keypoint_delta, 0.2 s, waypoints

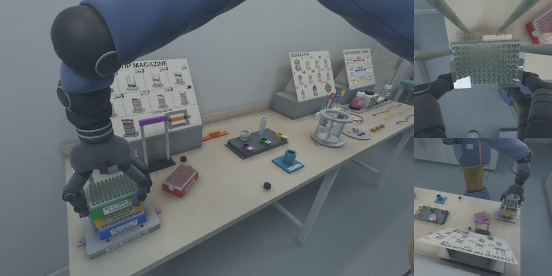R -203 379 340, -1 100 1, 90 0 43, 101, tips 0 -63 176, 15 75 177, -15 45 178. Base. Camera 542, 2 50 86, 100 -4 0

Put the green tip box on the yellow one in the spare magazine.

R489503518513500507486500494t500521500i500465501m500500500 B500500500
